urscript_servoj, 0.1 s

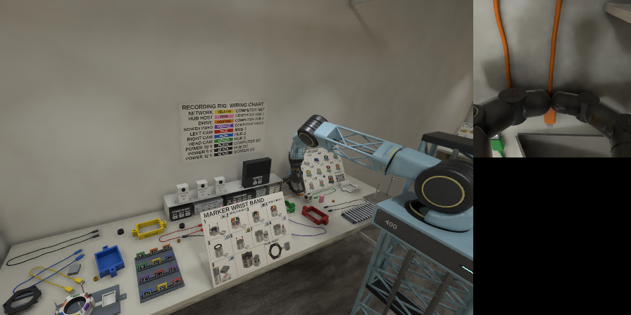R joints 82 83 -38 65 44 44 -32, -146 -802 806, -15 0 -99, -2 -100 0, 0, tips 0 -14 157, 30 122 159, 0 9 160, -30 119 162. Torso joints 691. Base. Camera 896 220 1636, -44 -81 -39, -88 46 5
servoj([1.4289, 1.4431, -0.6710, 1.1345, 0.7756, 0.7735, -0.5528])
rq_move(255)
set_thumb([0.000, -0.014, 0.157])
set_index([0.030, 0.122, 0.159])
set_middle([0.000, 0.009, 0.160])
set_ring([-0.030, 0.119, 0.162])
set_torso([0.691])
set_base([0.000, 0.000, 0.0000])

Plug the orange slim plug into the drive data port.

servoj([1.4225, 1.4382, -0.6771, 1.1427, 0.7707, 0.7733, -0.5490])
set_thumb([0.000, -0.010, 0.156])
set_index([0.030, 0.114, 0.165])
set_middle([0.000, 0.004, 0.157])
set_ring([-0.030, 0.111, 0.168])
